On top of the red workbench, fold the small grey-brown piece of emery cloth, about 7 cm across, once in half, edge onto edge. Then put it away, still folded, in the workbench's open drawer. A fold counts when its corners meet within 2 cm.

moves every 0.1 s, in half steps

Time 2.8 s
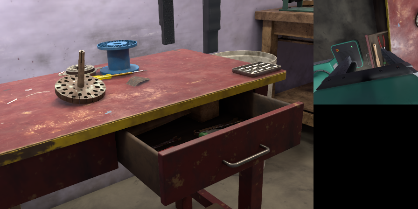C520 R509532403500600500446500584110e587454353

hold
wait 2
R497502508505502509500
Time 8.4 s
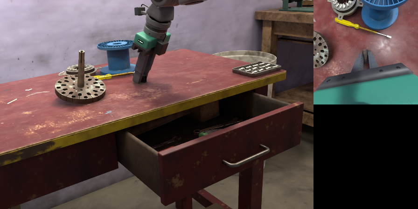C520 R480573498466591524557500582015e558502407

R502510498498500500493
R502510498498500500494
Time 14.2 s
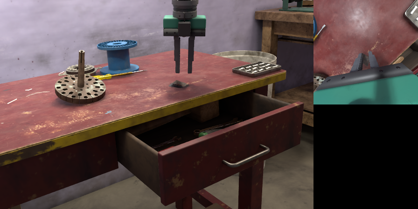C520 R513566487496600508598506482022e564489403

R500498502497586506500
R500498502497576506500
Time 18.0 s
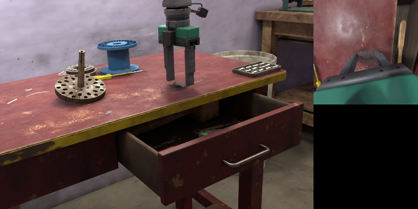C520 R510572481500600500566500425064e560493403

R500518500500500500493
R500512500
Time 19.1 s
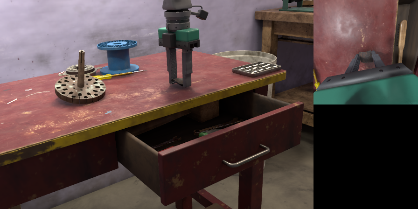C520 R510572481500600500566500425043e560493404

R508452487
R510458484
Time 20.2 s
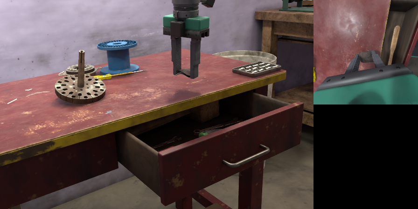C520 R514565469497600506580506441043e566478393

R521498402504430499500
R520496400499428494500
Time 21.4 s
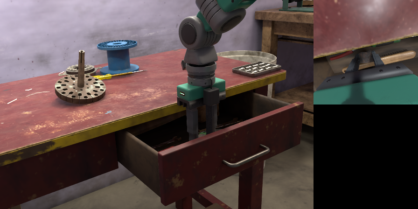C520 R520601441500600499584500554043e567475384

R500538500
R500528500
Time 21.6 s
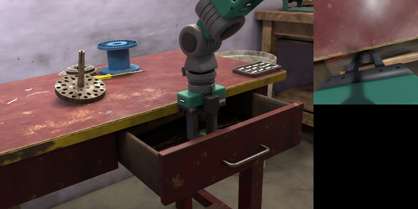C520 R520604441500600499584500554043e566477386

R500518500
hold
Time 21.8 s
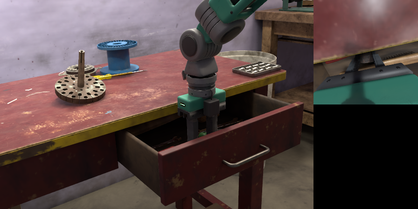C520 R520606441500600500584500554043e565478386

hold
hold
R500500500500500500513
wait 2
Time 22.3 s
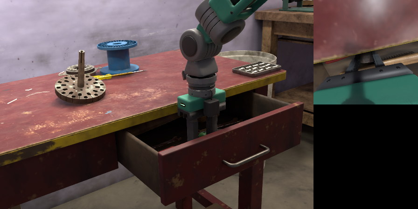C520 R520606441500600500584500554043e565478386

hold
hold
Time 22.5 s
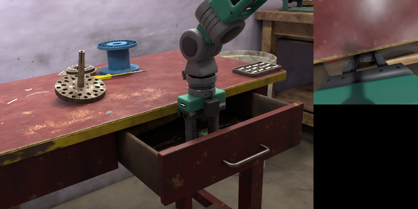C520 R520606441500600500584500554056e565478386

hold
R500492500
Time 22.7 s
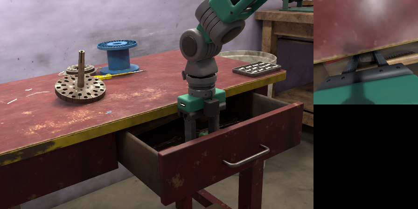C520 R520606441500600500584500554056e565478386

R500478502
R500454502
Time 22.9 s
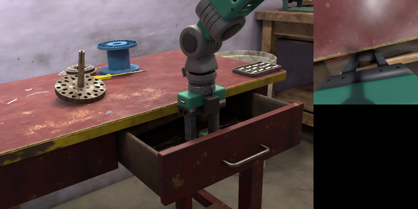C520 R520603441500600500584500554056e566477386

R500426500
R500402500500500500515
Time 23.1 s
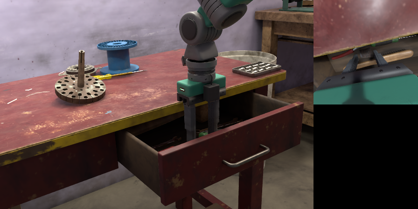C520 R520594441500600500584500554056e568474383

R500390498
R500388500500500500529
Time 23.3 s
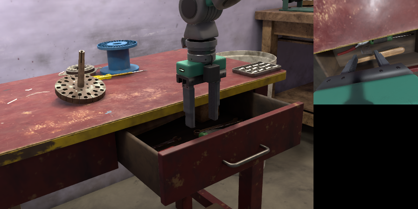C520 R520583441499600501584500554065e571469380

R500394498
R500412500498500498521
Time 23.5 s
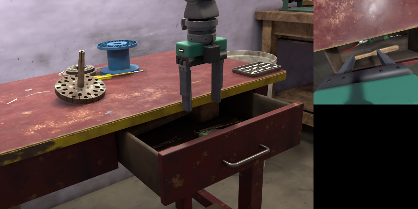C520 R520572441499600501584500554083e573466376

R500438500
R502468500
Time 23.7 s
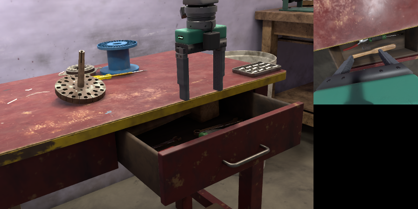C520 R520567441500600500584500554090e574464375

R500484500
hold
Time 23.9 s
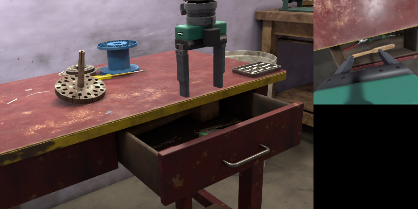C520 R520566441500600500584500554090e575463374

hold
hold
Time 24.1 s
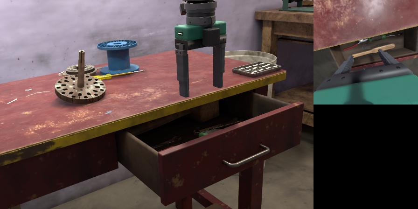C520 R520566441500600500584500554090e575463374

hold
hold
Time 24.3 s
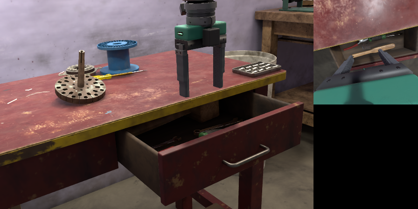C520 R520566441500600500584500554090e575464375

hold
hold
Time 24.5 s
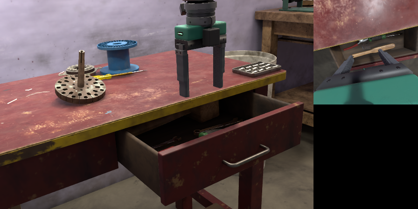C520 R520566441500600500584500554090e575464375

hold
hold
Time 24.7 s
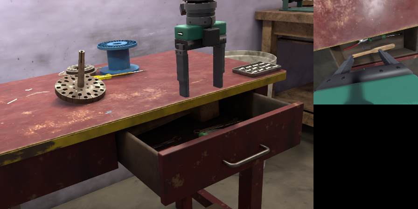C520 R520566441500600500584500554090e575464375

done
